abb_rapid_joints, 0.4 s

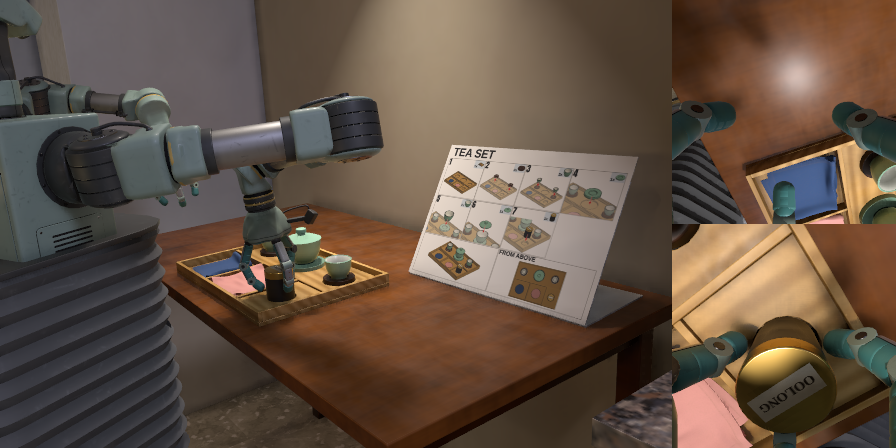R joints 100 57 -113 139 -132 99 51, 352 -272 53, 7 -10 -99, -100 -2 -7, 59, tips 0 -37 147, 34 19 147, -32 19 146. L joints 111 37 -110 99 -106 86 25, 545 178 158, 16 -7 -98, 97 -15 17, 75, tips 0 45 146, 39 -23 146, -39 -23 146. Torso joints 303. Base. Camera -536 -987 442, 82 52 -24, 52 -85 -7
T_ROB_R: MoveAbsJ [100.4,57.1,-112.7,138.7,-132.0,98.5,51.2], vmax, fine, tool0;
T_ROB_R: g_MoveTo 59.5;
T_ROB_R: Set_thumb [0.0,-37.1,146.7];
T_ROB_R: Set_index [34.2,19.3,146.7];
T_ROB_R: Set_middle [-31.6,19.0,145.9];
T_ROB_L: MoveAbsJ [111.1,37.0,-110.0,99.2,-105.6,86.1,25.2], vmax, fine, tool0;
T_ROB_L: g_MoveTo 74.8;
T_ROB_L: Set_thumb [0.0,45.4,146.3];
T_ROB_L: Set_index [39.3,-22.7,146.4];
T_ROB_L: Set_middle [-39.4,-22.6,146.2];
Set_torso [303.4];
Set_base [0.0,0.0,0.0];

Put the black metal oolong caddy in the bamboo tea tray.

T_ROB_R: MoveAbsJ [105.9,57.5,-109.6,139.6,-126.2,102.4,48.5], vmax, fine, tool0;
T_ROB_R: g_MoveTo 80.4;
T_ROB_R: Set_thumb [0.0,-48.7,146.7];
T_ROB_R: Set_index [41.2,24.4,146.7];
T_ROB_R: Set_middle [-41.9,24.0,146.8];
T_ROB_L: g_MoveTo 75.5;
T_ROB_L: Set_thumb [0.0,45.7,146.3];
T_ROB_L: Set_index [39.5,-23.0,146.5];
T_ROB_L: Set_middle [-40.2,-22.4,146.2];
Set_base [0.0,-0.1,0.0];
